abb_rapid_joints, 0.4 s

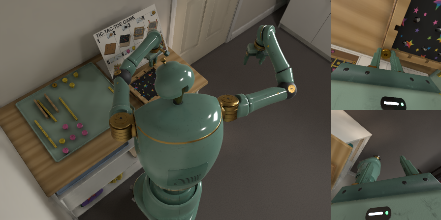R joints 82 88 -39 103 -153 158 -43, 405 -510 204, 0 0 -100, -17 -99 0, 75. L joints 93 -3 -64 54 109 -129 -47, 620 -5 56, 0 1 -100, -59 81 1, 25. Torso joints 194. Base. Camera -499 257 1386, 50 -17 -85, -23 -97 5
T_ROB_R: MoveAbsJ [81.6,88.2,-38.9,103.3,-152.9,158.1,-42.9], vmax, fine, tool0;
T_ROB_R: g_MoveTo 75.3;
T_ROB_L: MoveAbsJ [92.5,-3.3,-64.3,53.7,109.5,-129.3,-46.5], vmax, fine, tool0;
T_ROB_L: g_MoveTo 25.4;
Set_torso [193.8];
Set_base [0.0,0.0,0.0];

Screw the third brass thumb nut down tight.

T_ROB_R: MoveAbsJ [81.5,88.2,-38.9,103.4,-152.8,158.0,-42.8], vmax, fine, tool0;
T_ROB_L: MoveAbsJ [90.4,-3.9,-59.9,54.7,107.1,-132.7,-82.4], vmax, fine, tool0;
T_ROB_L: g_MoveTo 21.4;
Set_base [0.0,0.1,0.0];
